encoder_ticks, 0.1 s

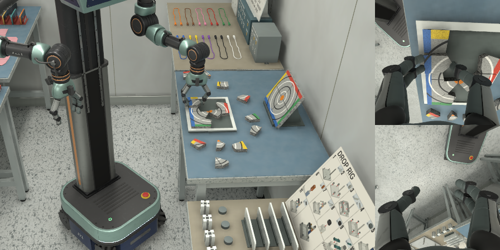R joints -39 53 137 40 -84 -65, 236 -321 164, 0 2 -100, -19 98 2, 70, tips 0 -44 146, 12 43 147, -12 43 147. L joints -8 -3 100 -3 -92 -133, 367 219 43, -1 0 -100, 68 73 -1, 48, tips 0 32 145, 12 -33 147, -12 -32 147. Torso joints 929. Base. Camera 1447 -1023 1111, -54 60 -59, 73 69 4
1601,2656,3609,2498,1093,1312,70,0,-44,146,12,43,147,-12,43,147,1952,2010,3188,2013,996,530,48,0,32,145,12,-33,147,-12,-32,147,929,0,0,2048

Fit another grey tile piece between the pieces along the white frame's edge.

1600,2656,3609,2498,1092,1312,71,0,-44,146,12,43,147,-12,43,147,1953,2010,3176,2013,1007,531,33,0,21,143,12,-24,145,-12,-24,145,929,0,0,2048
